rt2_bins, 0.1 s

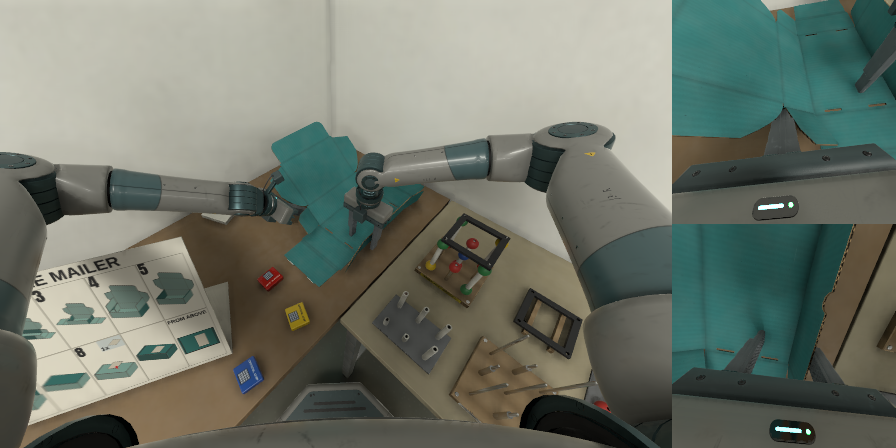R 583 -103 15, 1 0 -100, -67 -74 0, 70. L 684 86 36, 50 -48 -72, -69 -72 0, 0. Base. Head -2 50. Camera 130 -1 629, 64 -2 -77, -4 -100 0

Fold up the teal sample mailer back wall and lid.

0 128 128 128 128 128 128 114 128 124 131 126 126 127 255 128 128 128 128 128
